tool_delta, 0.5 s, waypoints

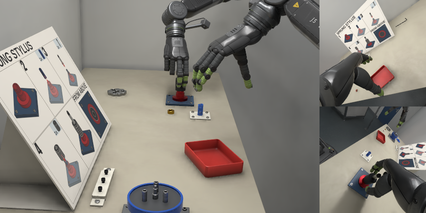R 76 356 1286, 0 100 0, 7 0 -100, 48, tips 15 15 124, 24 78 125, 6 78 125, -10 40 66, -21 39 59. L 148 253 896, 0 100 0, 99 0 11, 96, tips 15 12 123, 21 -106 124, 4 -106 125, -13 -107 122, -28 -104 102. Base. Camera 427, 1 33 94, 100 -3 0

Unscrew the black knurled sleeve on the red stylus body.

R500500500499500578501t500500500i500500500m500500500r500500500l500500500 L500500500500500500500
